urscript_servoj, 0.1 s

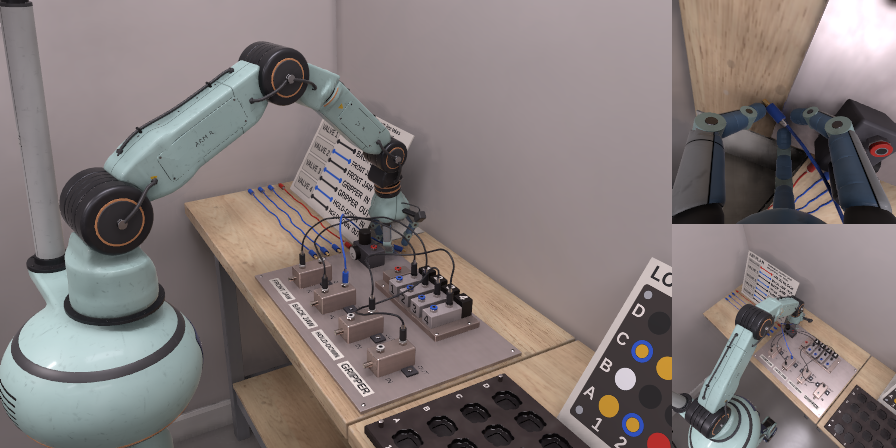R joints -2 53 77 7 36 -163, 643 39 19, 17 8 -98, -93 34 -13, 28, tips 0 -32 147, 15 9 147, -14 8 146. Torso joints 318. Camera -279 -1015 755, 53 73 -44, 81 -59 -2
servoj([-0.0329, 0.9221, 1.3471, 0.1176, 0.6283, -2.8534])
rq_move(205)
set_thumb([0.000, -0.032, 0.147])
set_index([0.015, 0.009, 0.147])
set_middle([-0.014, 0.008, 0.146])
set_torso([0.318])

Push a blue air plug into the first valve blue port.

set_index([0.014, 0.008, 0.147])
set_middle([-0.015, 0.008, 0.147])
